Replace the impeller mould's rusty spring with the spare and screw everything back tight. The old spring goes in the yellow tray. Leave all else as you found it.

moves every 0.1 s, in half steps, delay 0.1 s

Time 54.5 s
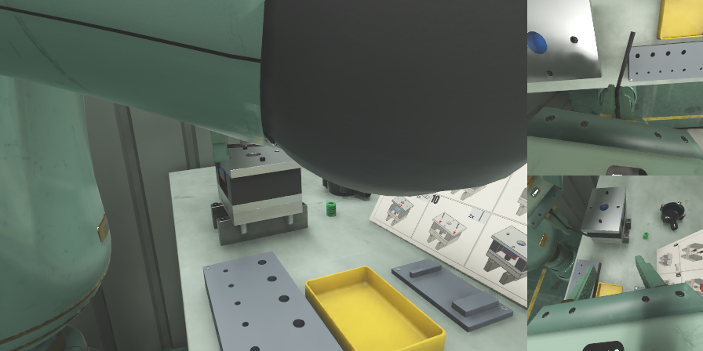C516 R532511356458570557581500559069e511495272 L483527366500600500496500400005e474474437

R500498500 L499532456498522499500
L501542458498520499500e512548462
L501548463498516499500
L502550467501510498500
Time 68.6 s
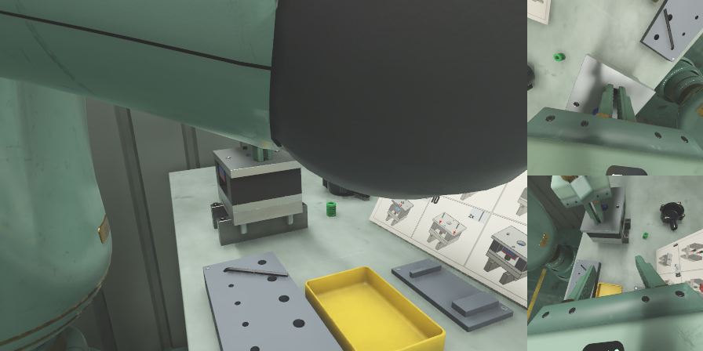C516 R532511357458570557581500559069e511495272 L498532388501600500422500437009e465482453

L494498498499404502500
L494498498499404502500
L492498498499404502500
L493498496499404502500e501470498
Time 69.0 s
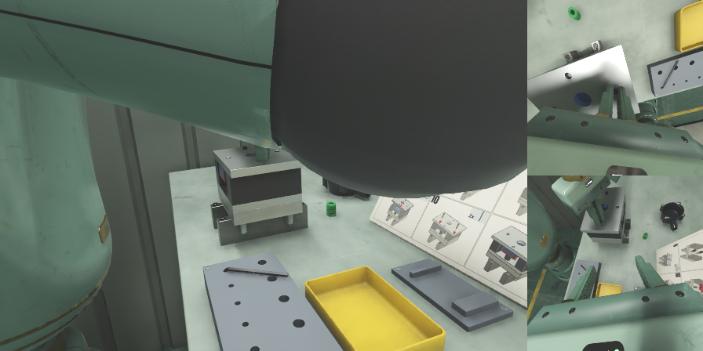C516 R532511357458570557581500559069e511495272 L498532388501600500485500401009e465474453

L493498496499404502500
L493498496499406502500
L493498496499424502500
L493498496497446501500
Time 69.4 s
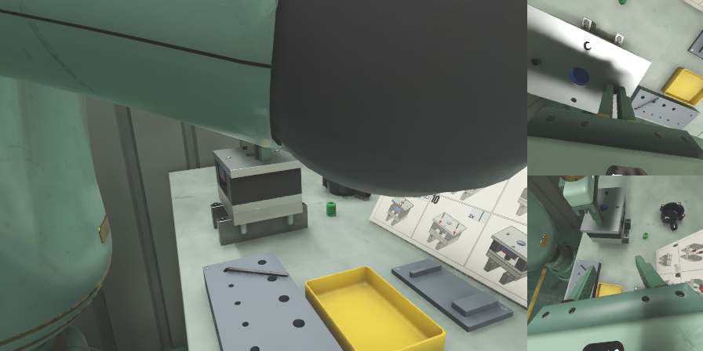C516 R532511357458570557581500559069e511495272 L498532389501600501560500420009e465465452

L495498496497470501500
hold
hold
L495498496500502500515
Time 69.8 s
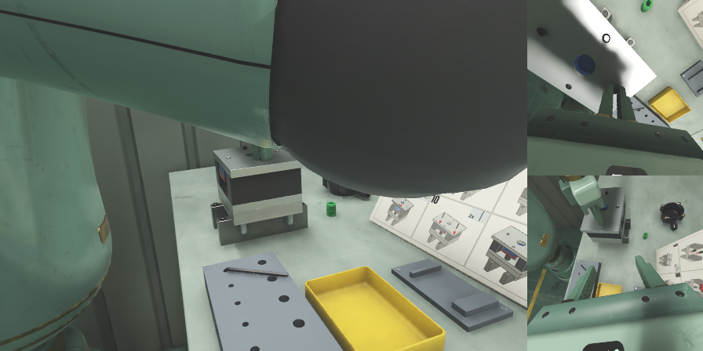C516 R532511357458570557581500559069e511495272 L498532389500600500575500433009e465464452

L495498496500502500507
hold
hold
hold
